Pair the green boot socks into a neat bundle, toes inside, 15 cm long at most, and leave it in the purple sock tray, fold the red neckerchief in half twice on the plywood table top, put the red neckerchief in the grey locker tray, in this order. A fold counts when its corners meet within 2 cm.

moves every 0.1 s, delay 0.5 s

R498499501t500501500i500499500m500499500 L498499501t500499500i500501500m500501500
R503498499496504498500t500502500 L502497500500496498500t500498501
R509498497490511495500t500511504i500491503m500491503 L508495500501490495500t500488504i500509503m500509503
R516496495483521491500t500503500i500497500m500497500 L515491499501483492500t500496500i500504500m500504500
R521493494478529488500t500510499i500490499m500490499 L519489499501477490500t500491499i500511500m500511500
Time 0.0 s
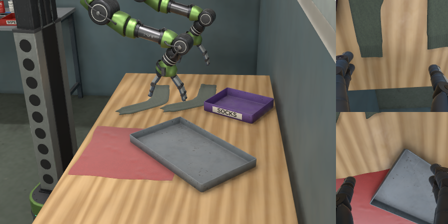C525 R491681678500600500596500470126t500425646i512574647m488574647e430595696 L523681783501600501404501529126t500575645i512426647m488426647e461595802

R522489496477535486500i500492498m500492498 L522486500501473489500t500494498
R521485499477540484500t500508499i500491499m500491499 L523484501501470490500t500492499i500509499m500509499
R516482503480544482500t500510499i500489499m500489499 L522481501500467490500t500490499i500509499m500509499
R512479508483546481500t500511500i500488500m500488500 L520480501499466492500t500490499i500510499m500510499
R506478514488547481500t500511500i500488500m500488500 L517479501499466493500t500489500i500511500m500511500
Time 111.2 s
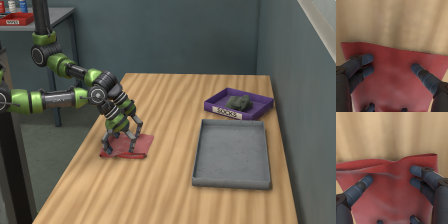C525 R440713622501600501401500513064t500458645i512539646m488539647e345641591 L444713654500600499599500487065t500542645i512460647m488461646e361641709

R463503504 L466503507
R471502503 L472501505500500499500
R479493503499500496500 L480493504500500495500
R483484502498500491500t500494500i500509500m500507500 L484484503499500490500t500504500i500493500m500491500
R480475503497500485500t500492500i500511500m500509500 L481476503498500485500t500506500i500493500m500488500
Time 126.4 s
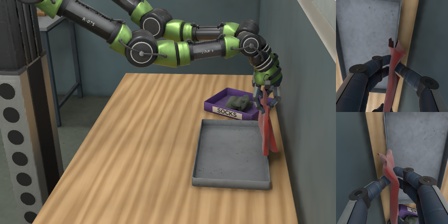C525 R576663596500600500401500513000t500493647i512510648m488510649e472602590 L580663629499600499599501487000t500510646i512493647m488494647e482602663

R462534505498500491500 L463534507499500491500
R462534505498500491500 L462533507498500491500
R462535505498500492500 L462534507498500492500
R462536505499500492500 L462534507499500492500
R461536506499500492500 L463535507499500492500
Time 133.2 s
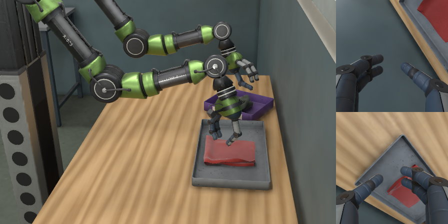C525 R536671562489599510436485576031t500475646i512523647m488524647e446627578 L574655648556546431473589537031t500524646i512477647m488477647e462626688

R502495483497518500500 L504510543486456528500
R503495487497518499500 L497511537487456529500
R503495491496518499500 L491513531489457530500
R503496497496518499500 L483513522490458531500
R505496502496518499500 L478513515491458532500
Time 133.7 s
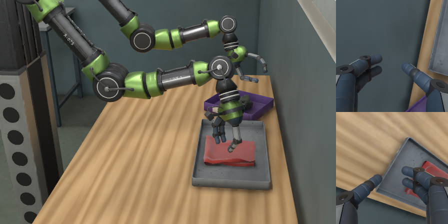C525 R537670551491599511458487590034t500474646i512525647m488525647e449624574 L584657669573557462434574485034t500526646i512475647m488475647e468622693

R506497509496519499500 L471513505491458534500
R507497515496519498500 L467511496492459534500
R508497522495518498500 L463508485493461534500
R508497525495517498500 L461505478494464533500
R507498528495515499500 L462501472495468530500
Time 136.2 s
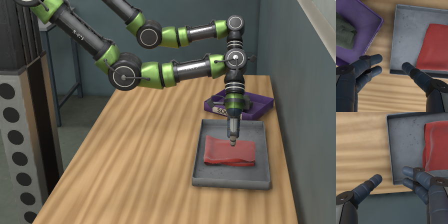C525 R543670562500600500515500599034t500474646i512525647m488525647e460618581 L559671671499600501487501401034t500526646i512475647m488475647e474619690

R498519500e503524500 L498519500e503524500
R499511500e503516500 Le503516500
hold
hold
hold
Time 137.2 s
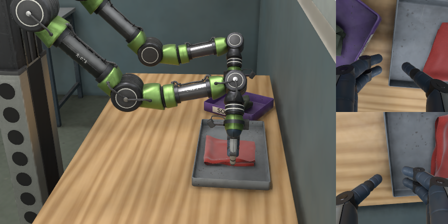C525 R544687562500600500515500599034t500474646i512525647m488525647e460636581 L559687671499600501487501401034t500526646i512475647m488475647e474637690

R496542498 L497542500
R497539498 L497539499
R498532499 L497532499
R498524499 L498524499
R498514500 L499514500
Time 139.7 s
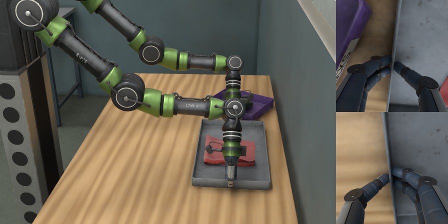C525 R542710561500600500515500599002t500488646i512507647m488507648e461636581 L558710671499600501487501401001t500510646i512492648m488491648e475636690

hold
Rt500524486
hold
L498497500
L498496500
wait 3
R498492501 L499490499
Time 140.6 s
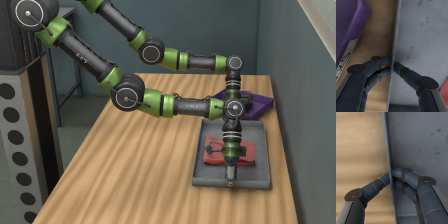C525 R542710560500600500515500599000t500491645i512506646m488506647e460636581 L558711671499600501487501401000t500507644i512493646m488493647e475636690

R498485502 L498483500
R498478503500498500500 L491476501500498500500
R499475503500495499500 L481475502500496500500
R499479503500491499500 L467480504500492500500
R500484502500488500500 L455486505499488500500
R501491503500486500500 L446493504499486500500
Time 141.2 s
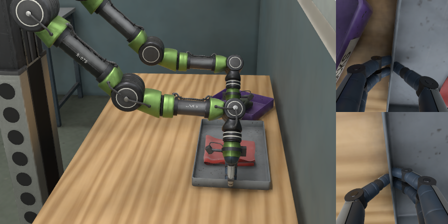C525 R542710561500600500515500599000t500491645i512506646m488506647e460636581 L558710671499600501487501401000t500507644i512493646m488493647e475637690

R502494504500485500500 L442496503499485500500
R501496505500485500500 L441498502500485500500
R501497507500485500500 L441499500500485500500
R500497508500485500500 L441499498500485501500
R500497509500484499500 L442498496499484501500
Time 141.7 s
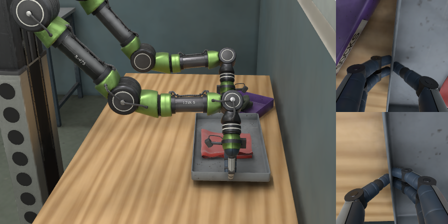C525 R542703561500600500507500600000t500491645i512506646m488506647e457639581 L550702672499600501494501400000t500507644i512492646m488492647e464645691

R500497511500484499500 L443497495499484500500
R500498512500484499500 L443497494499484500500
R500497514500485500500 L443497493500485500500
R500497515500484500500 L443498492500485500500
R499498516500484500500 L443499491500484500500
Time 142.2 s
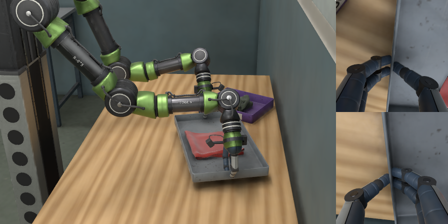C525 R543702563500600500484500599000t500491645i512506646m488506647e454642582 L524702673499600501517501402000t500507644i512492646m488492647e433659691

R498499517500484500500 L443499489499484500500
R498500518500484500500 L445499488499484500500
R497503519500485500500 L449501488499485499500
R497510517500488499500 L459507490500488499500t500478488i500520490m500523488
R497516513500491499500 L471515492500491499500
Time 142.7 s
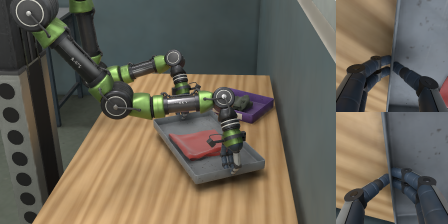C525 R543702567500600500462500593000t500491645i512506645m488505647e450644583 L501702670499600501539501408000t500507644i512492646m488492647e407662692

R498520508 L484518495
R498519505 L493518496499497500500
R499513503500499500500 L499512498
Ri500484492m500479488
hold
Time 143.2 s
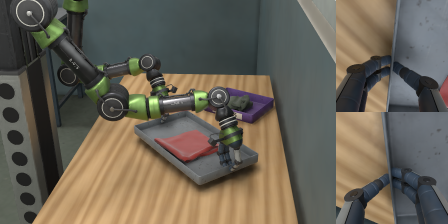C525 R543704573500600500445500584000t500491645i512506645m488505647e447646585 L482704666499600500556501417000t500507644i512492646m488492647e388659697

R497501502
hold
hold
R497500502t500513494i500492497m500489495 L500497499t500489494i500511495m500512494
R497499502t500501500i500499500m500499500 L500496499t500501500i500501500m500501500
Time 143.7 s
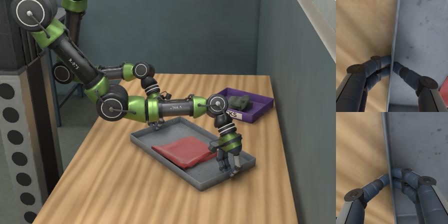C525 R543710575501600500441500581000t500491645i512506645m488505646e447647585 L478710665498600500559501419000t500507645i512492646m488492647e384658699

R497498502t500499500i500502500m500502500 L500495499t500501500i500499500m500499500
R498496501t500498500i500503500m500503500 L499493499t500502500i500498500m500498500
R498487501t500498499i500504500m500504500 L499486499t500503500i500497499m500497499
R498477500t500494499i500509500m500511500 L500477499t500508500i500493499m500493499
R499464499t500485499i500515501m500517500 L500465500t500515500i500484499m500484498
R500456498i500514501m500514500 L499457501i500488500m500488499
R500451499t500494500 L498452501t500509501m500493500
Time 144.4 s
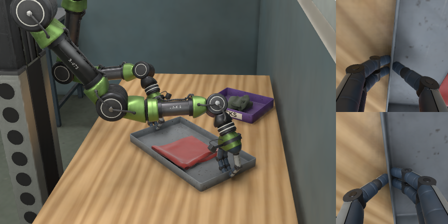C525 R543710575500600500441500581002t500487646i512506646m488506647e446647585 L478710665498600500559501420002t500509645i512489647m488489648e384658699

R500450500 L498451500i500499500
R499454501 L498455500
R499461501 L499461501t500501500
R499474501 L499474501
hold
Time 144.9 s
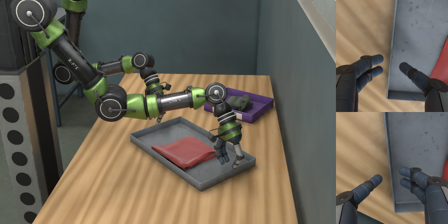C525 R543696575501600500441500581033t500473645i512523647m488523647e446647585 L478696664499600500560500420031t500524645i512475646m488476646e386658698

R499495500
hold
hold
hold
hold
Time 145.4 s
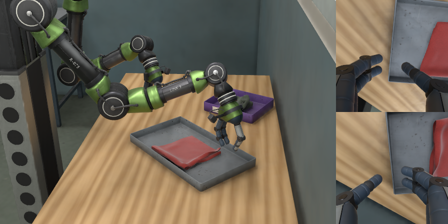C525 R543682575500600500441500581033t500474645i512524647m488524647e448646585 L478682665499600500559500420033t500525646i512476646m488475647e390659697

hold
L500501500
hold
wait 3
L511500498501499500500t500505500i500495500m500495500
L524502496501497500500t500504500i500496500m500496500
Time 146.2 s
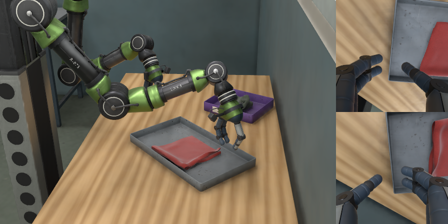C525 R543682575500600500441500581033t500474645i512524647m488524647e448645585 L478682665499600500559501420033t500526646i512476646m488475647e391659697

L539504494501496500500t500512500i500488500m500488500
L546508493501495501500t500503500i500496500m500497500
L550512493501494501500t500509500i500490500m500491500
L549517493502493501500t500503500i500496500m500497500
L546522493502493501500t500511500i500489500m500489500
L541525492502493501500t500515500i500485500m500485500
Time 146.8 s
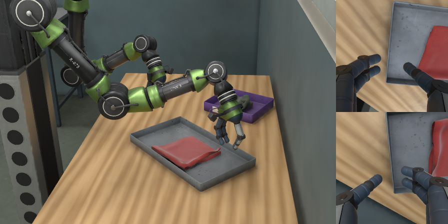C525 R543682575500600500441500581033t500474645i512524647m488524647e448645585 L483682664498600501561501421041t500529646i512472646m488472647e394660696

L532526493501494500500i500487500
L523523495501496500500
L513516498
hold
L501502500500499499500
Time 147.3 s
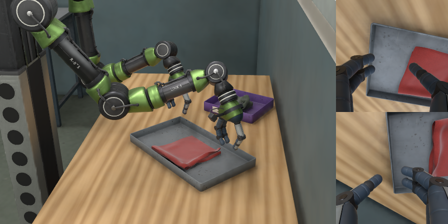C525 R543682575500600500441500581033t500474645i512524647m488524647e448645585 L503689662496600503568505427065t500541646i512460647m488460647e412662692

hold
hold
hold
L499510500
L499520500
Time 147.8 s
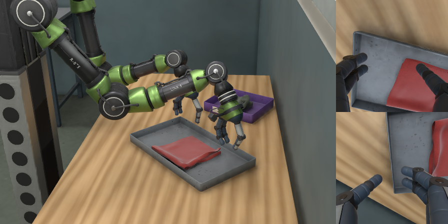C525 R543682575500600500441500581033t500474645i512524647m488524647e448646585 L511696660495600504571506430085t500552646i512449647m488450647e420661690

L498530501
L498533502
L497531502
L497526501
L496517499
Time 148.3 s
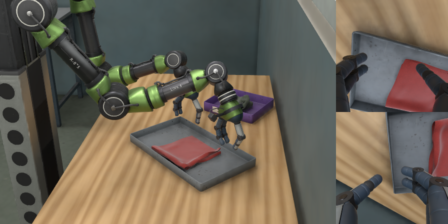C525 R543682575500600500441500581033t500474645i512524647m488524647e448645585 L511699660495600504571506430085t500552646i512449647m488450647e419661690

L495508496
L493502495
L492500495
L492500495
L493500495
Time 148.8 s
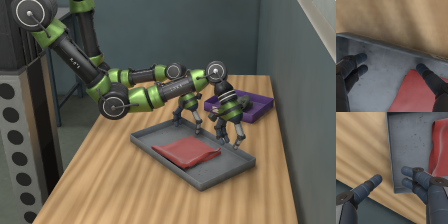C525 R543682575500600500441500581033t500474645i512524647m488524647e448645585 L510710661495600504571506430085t500552646i512449647m488450647e417662691

L493500495
L493500496
hold
hold
hold
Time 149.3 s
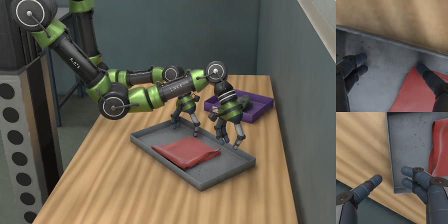C525 R543682575500600500441500581033t500474645i512524647m488524647e448645585 L508712659496600504572506430086t500552646i512449647m488450647e414662691

hold
L499498499
L499495499
L499489499
L500482500
L501474501
L503468502
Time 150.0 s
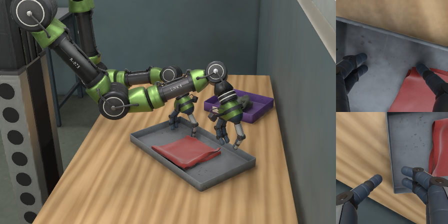C525 R543682575500600500441500581033t500474645i512524647m488524647e448645585 L506712658496600503572506430086t500552646i512449647m488450647e413662691

L505466503
L506469504
L504479503
L502489502
hold
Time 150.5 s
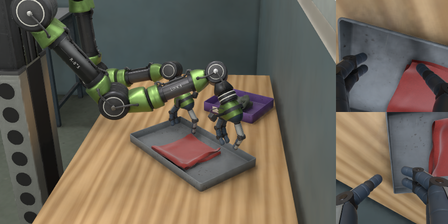C525 R543682575500600500441500581033t500474645i512524647m488524647e448645585 L507705657495600503571506430086t500552646i512449647m488450647e414662691

hold
L499499500
hold
R498496500t500496500i500505500m500504500 L499492500
R496490499 L498480501
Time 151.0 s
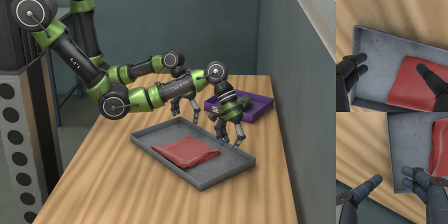C525 R543682575500600500441500581033t500474645i512524647m488524647e448645585 L509696659495600503571506430086t500552646i512449647m488450647e417661690

R491481497t500492500i500508500m500508500 L497465504499501499500t500507500i500492500m500492500
R482475493t500486500i500514500m500515500 L495454509498502498500
R472471488t500493500i500507500m500507500 L492449514t500507500i500493500m500492500
R462471483t500489500i500511500m500512500 L488451519498502499500t500510500i500491500m500490500
R455474479t500495500i500505500m500505500 L487457523499501499500
R450477478t500488500i500512500m500512500 L487465525499501499500t500511500i500489500m500489500
R452481480t500495500i500506499m500506499 L489473524499501499500t500506500i500493500m500494500
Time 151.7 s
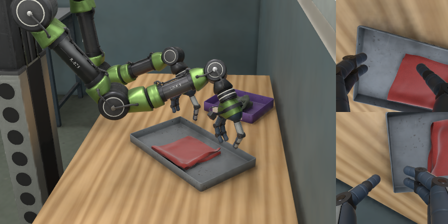C525 R542679575500600500441500581042t500470645i512529647m488528647e448646585 L508691659496600503571506430089t500554646i512448647m488448647e418661690

R457486484t500488500i500512499m500512499 L490480521t500507500i500492500m500493500
R469491489t500483500i500517500m500517500 L493487516i500496500
R482496494t500478500i500524500m500524500 L495493509
Rt500483500i500519500m500519500
Rt500489499i500511499m500511499 L499499501
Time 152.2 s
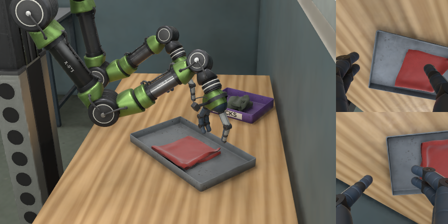C525 R527668568501600500441501581071t500455645i512543647m488543647e439651582 L504672667498600501570502428118t500568646i512434647m488433647e420661690

R499499500t500495500i500504500
Rm500501500
hold
hold
hold
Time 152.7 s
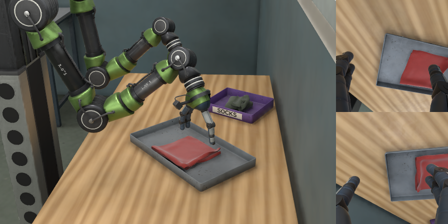C525 R516665563501600500441500581123t500430646i512570647m488570647e432654581 L502667672499600500569501428126t500575646i512426647m488426647e420661691

hold
hold
hold
L499499500
hold
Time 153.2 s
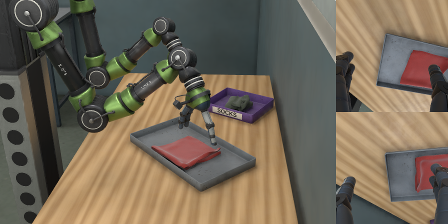C525 R516665563500600500441500581126t500425646i512574647m488574646e432654581 L502667673499600500569501428126t500575646i512426647m488426647e420661691

hold
hold
hold
hold
hold
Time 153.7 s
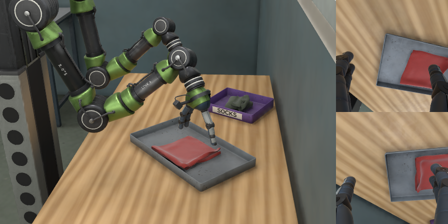C525 R516665563500600500441500581126t500425646i512574647m488574646e432654581 L502667673499600500569501428126t500575646i512426647m488426647e420661691

done
